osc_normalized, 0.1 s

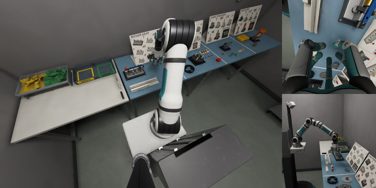R 597 -247 150, 0 0 -100, 77 -64 0, 40, tips 0 -28 146, 26 -9 146, 16 23 147, -16 23 147, -27 -8 147. Base. Camera 4 159 783, 46 -20 -87, -39 -92 0

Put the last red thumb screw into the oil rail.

[-0.043, -0.135, -0.027, 0.011, -0.001, 0.185, 0.50, 0.000, 0.000, 0.000, 0.000, 0.000, 0.000, 0.000, 0.000, 0.000, 0.000, 0.000, 0.000, 0.000, 0.000, 0.000, 0.000, 0.000, 0.000]
